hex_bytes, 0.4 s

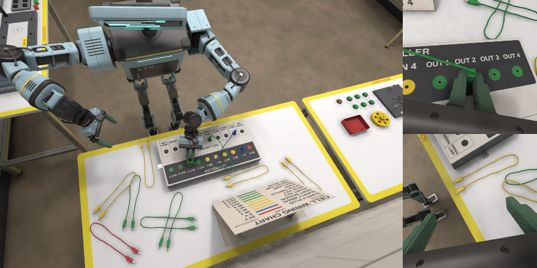R -336 842 431, 47 88 0, 0 0 -100, 110. L 10 984 365, -2 71 -71, -100 0 3, 12. Base. Camera 1056, 6 88 46, 100 -7 0

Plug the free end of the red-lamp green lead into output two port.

8008008008008008000008488027B37F47FE7F0BF3800800800
